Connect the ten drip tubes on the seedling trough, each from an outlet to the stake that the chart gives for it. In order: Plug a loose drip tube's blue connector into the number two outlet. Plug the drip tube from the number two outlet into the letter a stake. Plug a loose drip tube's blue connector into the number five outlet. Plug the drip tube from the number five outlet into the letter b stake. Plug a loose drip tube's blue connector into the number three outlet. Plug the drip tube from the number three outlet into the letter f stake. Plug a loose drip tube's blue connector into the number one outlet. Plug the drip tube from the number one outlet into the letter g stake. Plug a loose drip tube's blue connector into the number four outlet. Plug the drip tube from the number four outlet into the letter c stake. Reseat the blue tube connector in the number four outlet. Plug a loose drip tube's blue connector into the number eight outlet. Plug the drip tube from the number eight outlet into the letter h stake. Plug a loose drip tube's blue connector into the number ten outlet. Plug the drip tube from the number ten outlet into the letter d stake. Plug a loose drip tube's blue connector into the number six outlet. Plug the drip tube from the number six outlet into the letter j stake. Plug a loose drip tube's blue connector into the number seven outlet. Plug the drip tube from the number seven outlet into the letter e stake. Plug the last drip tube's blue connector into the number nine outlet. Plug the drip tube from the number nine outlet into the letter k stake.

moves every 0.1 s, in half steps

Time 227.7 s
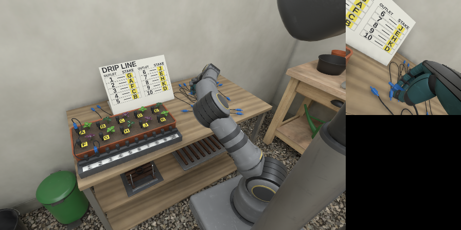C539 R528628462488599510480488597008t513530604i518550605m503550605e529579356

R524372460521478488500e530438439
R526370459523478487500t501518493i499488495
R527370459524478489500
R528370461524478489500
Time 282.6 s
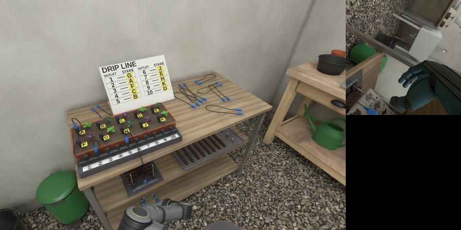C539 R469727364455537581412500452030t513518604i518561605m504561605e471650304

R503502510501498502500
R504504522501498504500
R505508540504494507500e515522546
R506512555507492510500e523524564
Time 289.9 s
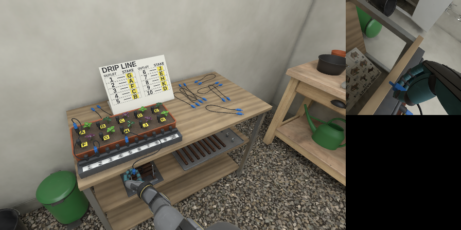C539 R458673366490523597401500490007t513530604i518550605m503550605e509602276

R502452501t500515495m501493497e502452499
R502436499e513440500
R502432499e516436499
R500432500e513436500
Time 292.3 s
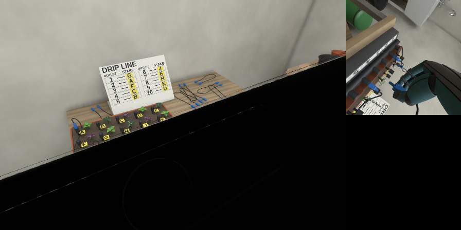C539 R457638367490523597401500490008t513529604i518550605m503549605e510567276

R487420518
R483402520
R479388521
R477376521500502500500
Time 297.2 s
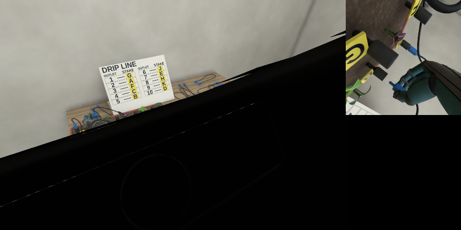C539 R409636416496521598400500496007t513530604i517550605m503549605e472610303

hold
hold
hold
R502504499
R502506499
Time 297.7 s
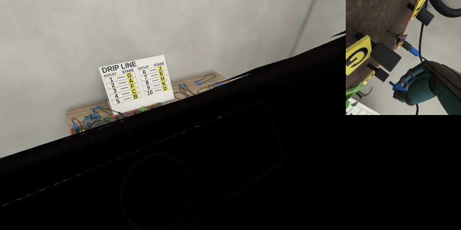C539 R409636416497521598400501496007t513530604i517550605m503549605e472611303

R501510498
R501510498
hold
hold
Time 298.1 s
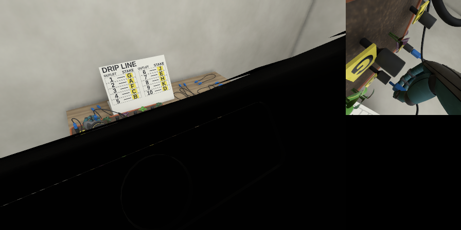C539 R409638416497521598400501496007t513530604i517550605m503549605e472612302

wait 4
R502500501
hold
hold
hold
R504500499
hold
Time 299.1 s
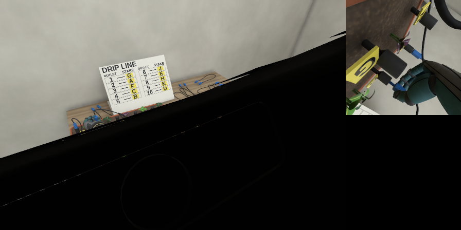C539 R409638416497521598400501496007t513530604i517550605m503549605e472612302

R504502499
R502504501
R502504501
R502504501
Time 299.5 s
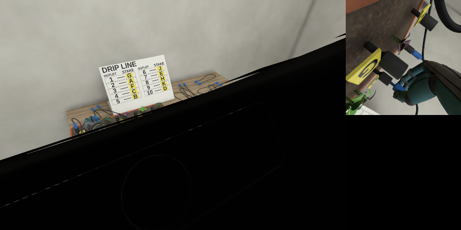C539 R409639415497521598400501496007t512530604i517550605m503549605e471613302

R502504501
R502506501
hold
R501506502
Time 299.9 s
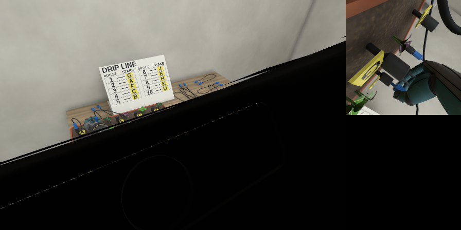C539 R409639415497521598400500496007t512530604i517550605m503549605e471613302

hold
hold
hold
hold
R502502501t502518493i500491497m501491496
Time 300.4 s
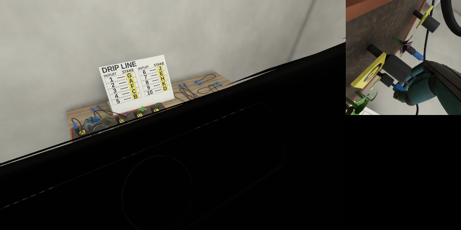C539 R409640415497521598400500496007t512530604i517550605m503549605e471614302

R502504501t502520491i500489496
R502506501t502521491m501491495
R502508501
Rt503520492
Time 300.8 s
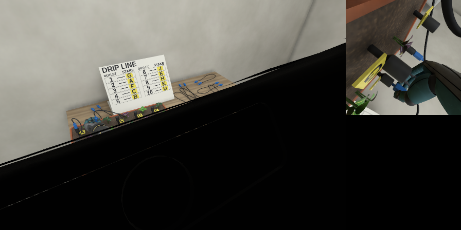C539 R409640415496521598400500496007t512530604i518550605m504550605e471614302

R503510503
R503510503
R503512503
R502514501
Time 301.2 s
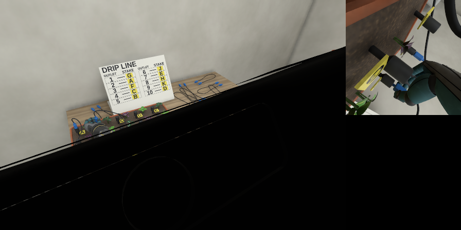C539 R409640415496521598400500496007t512530604i518550605m504550605e471614302

R502514501
R502516501
Re501498504
R502516501t506520492
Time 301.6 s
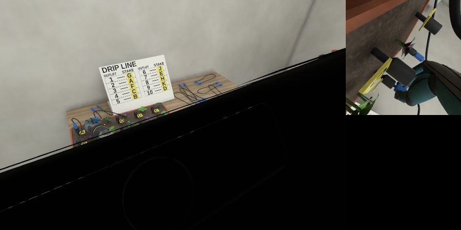C539 R409641415496521598400500496007t510531604i518550605m504550605e471615302

hold
R502516501
R503518503t508520492i499488496
R503518503
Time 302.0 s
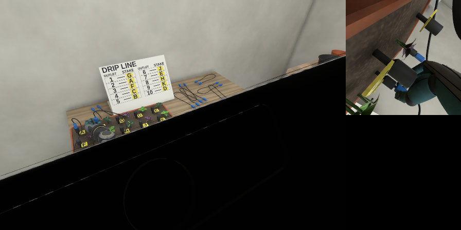C539 R409642415496521598400500496007t509531604i518550605m504550605e471615302

R503518503
R503516503
Rt509520491
hold
hold
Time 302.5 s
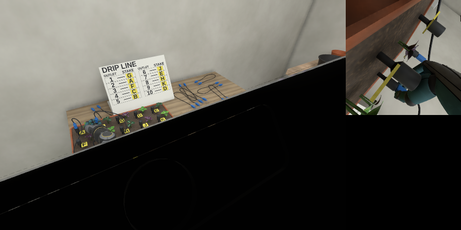C539 R409643415496521598400500496007t511531604i517550605m504550605e471615302

hold
R502500501
R501490502
R501488502
R501488502
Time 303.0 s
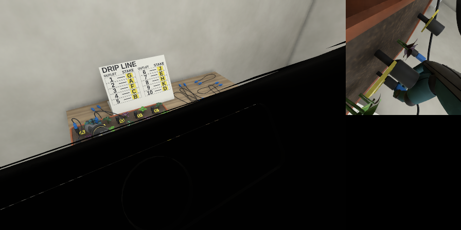C539 R409642415497521598400501496007t514530604i517550605m505550605e471614302

hold
hold
hold
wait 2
R502498499t501511497i500494498m499495498
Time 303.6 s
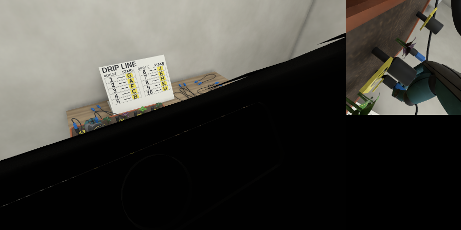C539 R409641416497521598400501496007t516530604i517550605m504549605e471613302

R502500499t499500500i500501500m500500501
R502502499t500499500m500501500
Rt500499500i500502500m501502500
Rt500499499i500502500m500502499
Rt500498500i500503500m500503500
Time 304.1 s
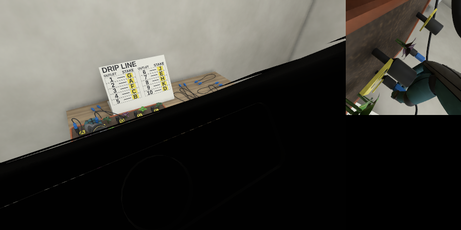C539 R409642415497521598400501496012t516527605i518552605m505551605e471614302

Rt499494500i500505500m500505500
Rt498495500i500504500m499505500
Rt498496500
hold
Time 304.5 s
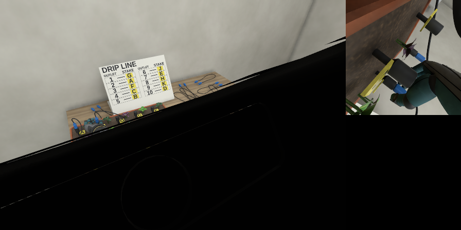C539 R409642415497521598400501496021t514523604i518557605m504556605e471614302

hold
Rt499500500
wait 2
R503490495
R502482487
R503468476
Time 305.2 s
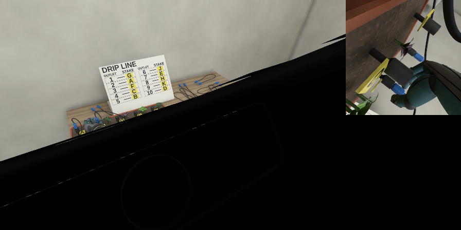C539 R409640414497521598400500496023t513522604i518557605m504557605e471613302

R504456463
R504448451
R506442442
R506442436
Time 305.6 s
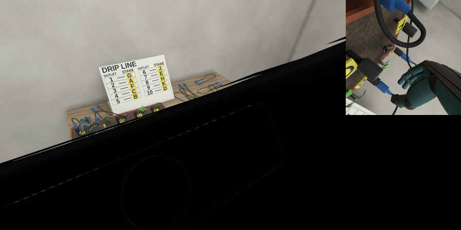C539 R409634408496521598400501496023t513522604i518557605m504557605e471607295

R506442434
R509444431
R513446432
R522446431
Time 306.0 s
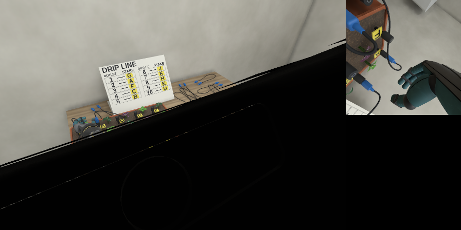C539 R411625397496521598400501496023t513522604i518557605m504557605e474599285

R527444434
R531444435
R533444436
R535446435t500504499i500497499m500499500
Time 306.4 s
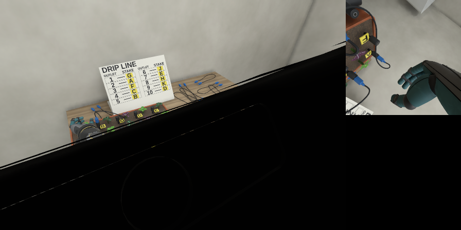C539 R415616387496521598400500496022t513522604i518557605m504557605e479591276

R535448435t500501500i500499500
R534446438t500504500i500498500
R533446440t500508498i500496499m500498499
R531448443t500499500i500501500m500500501
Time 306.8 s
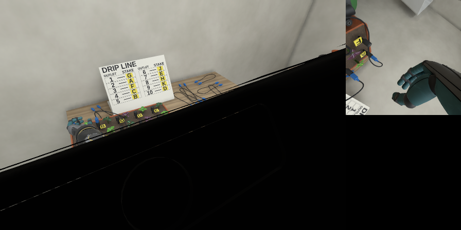C539 R419609378496521598400501496016t513526604i518554605m504556605e487583268

R530454447i500501501m500500501
R527462457i500502501
R522472469
R513482482
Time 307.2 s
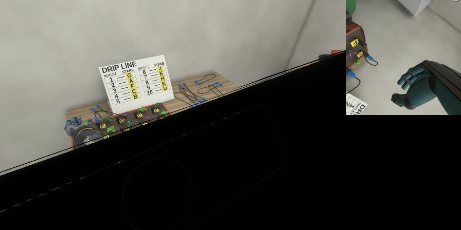C539 R423602370496521598400500496020t513523604i518555605m504556606e495578263

hold
hold
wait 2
R505496503500502500500
R512482507502504499500
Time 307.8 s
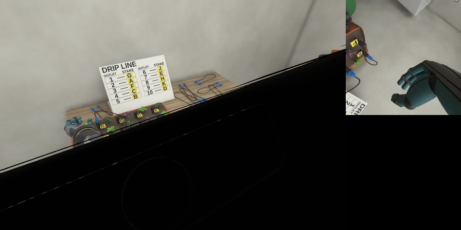C539 R424602369497521598400501497020t513523604i518555605m504556606e496577262

R530454516504510499500
R555422530508520498500
R590394544507530494500e556458521
R628384560502538487500
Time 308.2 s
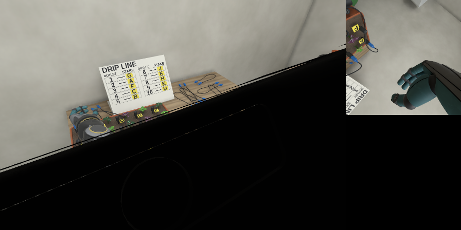C539 R432590373507518598400502507020t513523604i518555605m504556606e501574263

R664394571489544478500e589444549
R697428582471544465500e598446565
R719476586451538452500
R727538584426524440500
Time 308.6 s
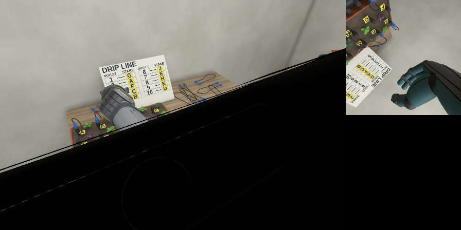C539 R462579384532527591406521526020t513523604i518555605m504556606e515565271

R720600569405504432500
R699654546386480429500
R670688517372454433500e557510652
R638702487364430442500
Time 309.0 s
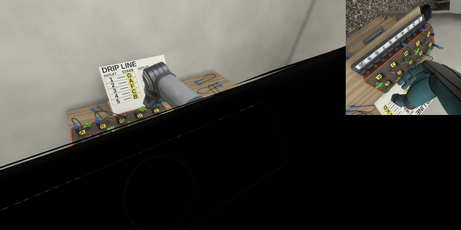C539 R492601391540560569420560495020t513523604i518555605m504556606e528563291

R607698460364414456500e521542656
R579682442369408472500e501554648
R559654431378410488500e484560630
R542624429389418499500e474562612
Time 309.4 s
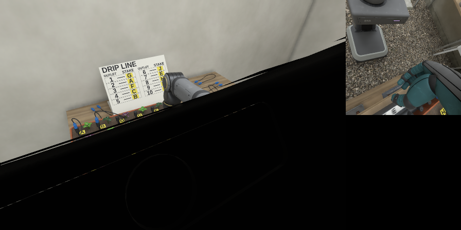C539 R504629381527590533449543426020t513523604i518555605m504556606e531569313

R531592435404430505500e471560592
R522566446422444510500e471552571
R513542461440460509500
R508524477462476507500
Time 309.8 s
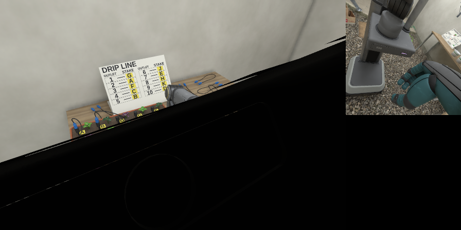C539 R506639373519598504472509405020t513523604i518555605m504556606e527577325

R505512488
hold
hold
hold
R500500500
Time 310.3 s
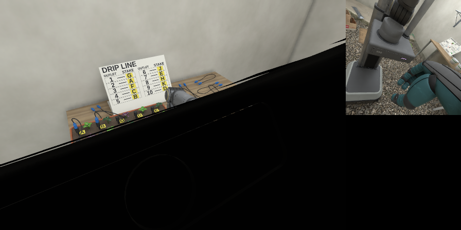C539 R507641371517598496476500403020t513523604i518555605m504556606e526579327

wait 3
R498500501
hold
hold
B500499500
B502495500
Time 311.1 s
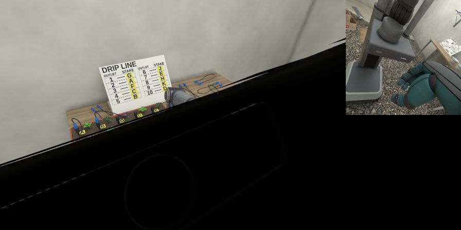C539 R506641371517598496476500403020t513523604i518555605m504556606e526579327

B505488500
R502500501 B509479500
B512471500
B515464500
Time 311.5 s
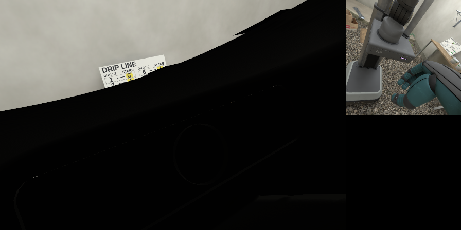C539 R512641376517598496476500403020t513523604i518555605m504556606e532579333

B518458500
B520451499
B522445499
B524440499
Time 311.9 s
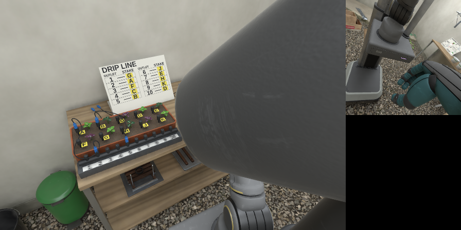C539 R526641391517598496476500403020t513523604i518555605m504556606e546579347

B527437500
B528433500
B529430500
B530428499
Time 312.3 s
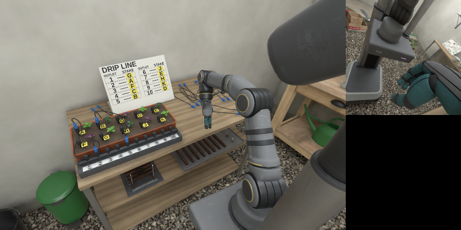C539 R546641411517598496476500403020t513523604i518555605m504556606e566579367

B530428499
B530428499
B529429500
B529430500
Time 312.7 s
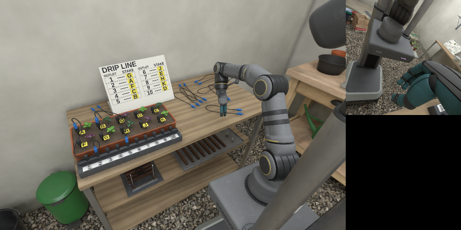C539 R568641434517598496476500403020t513523604i518555605m504556606e587579390

B528433500
B526437499
B524442499
R499498498 B522447500
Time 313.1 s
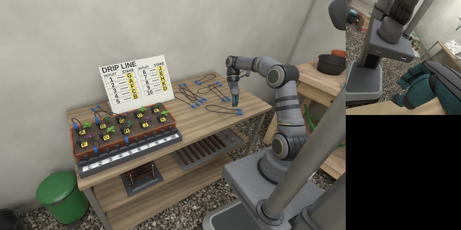C539 R587641454517598496476500403020t513523604i518555605m504556606e606579410

B520453500
B517459500
B514466500
B511474500
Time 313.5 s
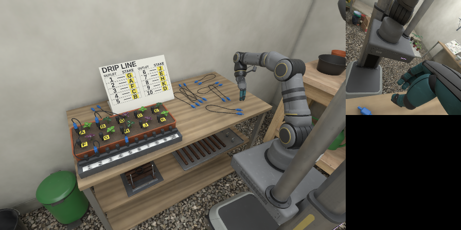C539 R600641467517598496476500403020t513523604i518555605m504556606e619579423

B508482500
B504489500
hold
hold
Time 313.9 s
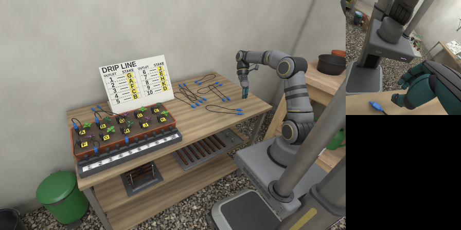C539 R604641471517598496476500403020t513523604i518555605m504556606e623579427

hold
hold
hold
R500510500
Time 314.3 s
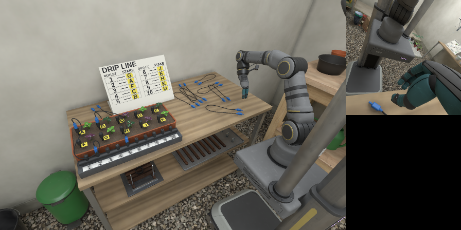C539 R604641471517598496476500403020t513523604i518555605m504556606e623579427

R500522500
R502540501
R505556503
R506568505
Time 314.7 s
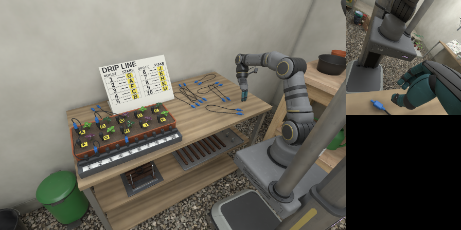C539 R604646471517598496476500403020t513523604i518555605m504556606e623580428

R504576507500498500500
R504576507
R506574505
R505562503
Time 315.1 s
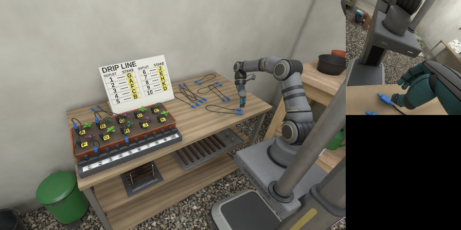C539 R604658472517598496477500403020t513523604i518555605m504556606e623583431

R504550501501500502500
R502532501
hold
hold
